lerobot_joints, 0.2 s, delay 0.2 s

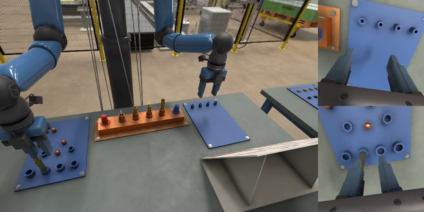R joints 7 21 75 0 -97 -7, 561 -270 102, 0 0 -100, -1 100 0, 28. L joints 25 1 106 0 -107 -24, 407 367 124, 1 0 -100, -1 100 0, 60. Torso joints 845. Base. Camera 912 -15 539, -72 22 -65, 25 97 5
{"right_j1.pos": 6.5, "right_j2.pos": 21.2, "right_j3.pos": 75.3, "right_j4.pos": 0.2, "right_j5.pos": -96.7, "right_j6.pos": -7.1, "right_grip.pos": 30, "left_j1.pos": 24.8, "left_j2.pos": 1.2, "left_j3.pos": 106.0, "left_j4.pos": 0.1, "left_j5.pos": -106.8, "left_j6.pos": -24.1, "left_grip.pos": 64, "t1.pos": 845.0, "forward.pos": 0.0, "left.pos": 0.0, "turn_left.pos": 0.0}

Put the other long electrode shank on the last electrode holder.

{"right_j1.pos": 8.7, "right_j2.pos": 23.1, "right_j3.pos": 72.6, "right_j4.pos": -0.1, "right_j5.pos": -95.8, "right_j6.pos": -9.3, "right_grip.pos": 30, "left_j1.pos": 24.9, "left_j2.pos": 1.2, "left_j3.pos": 105.9, "left_j4.pos": 0.1, "left_j5.pos": -106.8, "left_j6.pos": -24.1, "left_grip.pos": 64, "t1.pos": 845.0, "forward.pos": 0.0, "left.pos": 0.0, "turn_left.pos": 0.0}
